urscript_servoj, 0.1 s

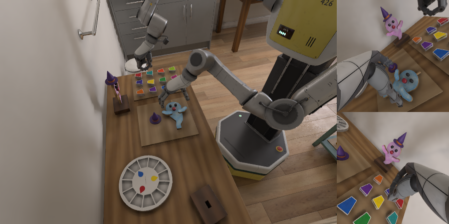R joints 96 81 -124 96 -111 24 -122, 619 -435 126, -1 0 -100, 100 -8 -1, 0, tips 19 45 122, 20 56 124, 7 49 67, -12 47 60. L joints 55 5 -63 92 20 -86 61, 601 -173 101, -1 1 -100, -93 36 1, 104, tips 9 10 133, 25 -112 135, 6 -113 135, -11 -113 131. Torso joints 744. Camera 886 307 689, -29 -57 -77, -85 52 -7
servoj([1.6793, 1.4132, -2.1725, 1.6745, -1.9423, 0.4232, -2.1320]) # right
rq_move(255) # right
set_thumb([0.019, 0.045, 0.122]) # right
set_index([0.020, 0.056, 0.124]) # right
set_middle([0.007, 0.049, 0.067]) # right
set_ring([-0.012, 0.047, 0.060]) # right
servoj([0.9591, 0.0876, -1.0967, 1.6073, 0.3474, -1.5035, 1.0713]) # left
rq_move(0) # left
set_thumb([0.009, 0.010, 0.133]) # left
set_index([0.025, -0.112, 0.135]) # left
set_middle([0.006, -0.113, 0.135]) # left
set_ring([-0.011, -0.113, 0.131]) # left
set_torso([0.744])

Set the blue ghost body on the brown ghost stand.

servoj([1.6803, 1.4193, -2.1780, 1.6664, -1.9249, 0.4159, -2.1508]) # right
set_thumb([0.020, 0.052, 0.119]) # right
set_index([0.021, 0.048, 0.119]) # right
servoj([0.9598, 0.0507, -1.1160, 1.5553, 0.3263, -1.4579, 1.0749]) # left
